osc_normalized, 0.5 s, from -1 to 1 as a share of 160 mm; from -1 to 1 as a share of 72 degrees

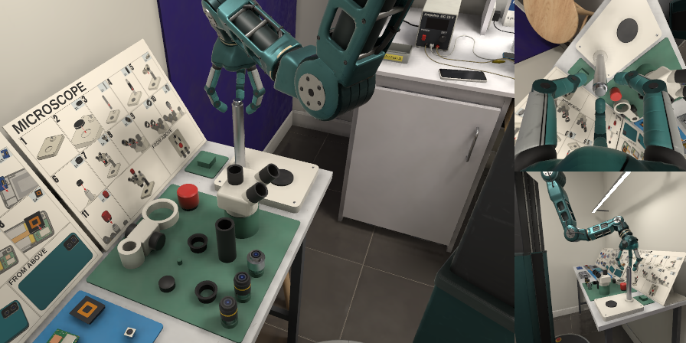R 476 -104 196, 0 0 -100, -60 80 0, 48, tips 0 -32 153, 29 17 152, -28 16 152. Base. Camera -138 462 677, 55 -55 -63, -72 -69 -1

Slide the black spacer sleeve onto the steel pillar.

[-0.142, 0.124, 0.260, -0.003, -0.009, 0.045, 0.34, 0.000, 0.000, 0.000, 0.000, 0.000, 0.000, 0.000, 0.000, 0.000, 0.000, 0.000, 0.000]
